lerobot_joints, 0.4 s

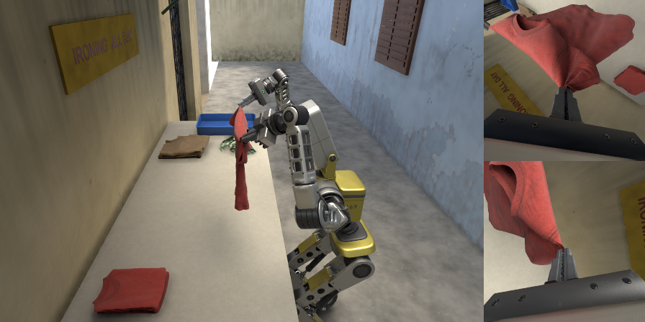R joints 154 45 -82 89 -76 90 -44, 380 -176 500, 83 27 -49, 50 1 86, 2. L joints 135 45 -56 79 -72 99 -124, 377 199 501, 65 -54 -53, 22 81 -55, 3. Torso joints 233. Base. Camera 428 1203 923, -3 -89 -45, -100 4 -1
{"right_j1.pos": 153.7, "right_j2.pos": 44.8, "right_j3.pos": -81.9, "right_j4.pos": 89.5, "right_j5.pos": -76.2, "right_j6.pos": 89.6, "right_j7.pos": -44.3, "right_grip.pos": 2, "left_j1.pos": 134.7, "left_j2.pos": 45.3, "left_j3.pos": -56.0, "left_j4.pos": 79.4, "left_j5.pos": -72.4, "left_j6.pos": 99.3, "left_j7.pos": -123.9, "left_grip.pos": 2, "t1.pos": 232.5, "forward.pos": 0.0, "left.pos": 0.0, "turn_left.pos": 0.0}

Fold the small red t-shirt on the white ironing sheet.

{"right_j1.pos": 153.2, "right_j2.pos": 44.9, "right_j3.pos": -81.1, "right_j4.pos": 89.5, "right_j5.pos": -76.8, "right_j6.pos": 90.0, "right_j7.pos": -44.1, "right_grip.pos": 5, "left_j1.pos": 134.8, "left_j2.pos": 45.3, "left_j3.pos": -56.0, "left_j4.pos": 79.5, "left_j5.pos": -72.4, "left_j6.pos": 99.3, "left_j7.pos": -123.8, "left_grip.pos": 5, "t1.pos": 232.3, "forward.pos": 0.0, "left.pos": 0.0, "turn_left.pos": 0.0}
